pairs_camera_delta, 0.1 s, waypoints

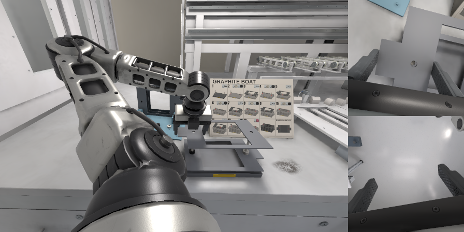R 243 491 -423, 0 88 47, -23 -45 86, 110. L 59 57 521, 0 63 78, 100 1 0, 92. Base. Head 77 28. Camera 1260, 0 -88 -47

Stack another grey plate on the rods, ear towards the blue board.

R: position x=-1 y=+0 z=+0 | L: position x=+0 y=+5 z=+3 rotation rx=-0.1 ry=-0.1 rz=-0.2 grip=-10 | base forward=+0 left=+0 turn_left=+0.0 | head pan=-0.1 tilt=+0.0
